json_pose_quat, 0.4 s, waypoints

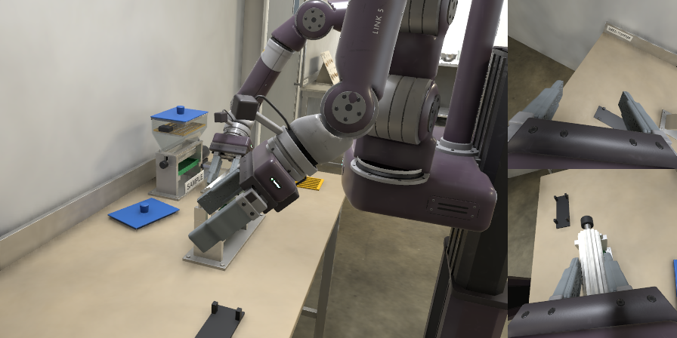R 437 21 177, -1 70 -72, 100 0 -1, 39. L 276 467 316, 70 26 -67, 34 -94 -1, 94. Base. Camera 71 936 570, 28 -90 -34, -95 -32 6
{"right": {"position": [0.437, 0.021, 0.177], "rotation": [0.271, -0.657, -0.653, -0.261], "gripper": 0.039}, "left": {"position": [0.276, 0.467, 0.316], "rotation": [0.074, -0.900, -0.156, -0.400], "gripper": 0.094}, "base": [0.000, 0.000, 0.000]}

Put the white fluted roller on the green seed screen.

{"right": {"position": [0.436, 0.020, 0.158], "rotation": [0.268, -0.658, -0.653, -0.262], "gripper": 0.000}, "left": {"position": [0.275, 0.467, 0.316]}}
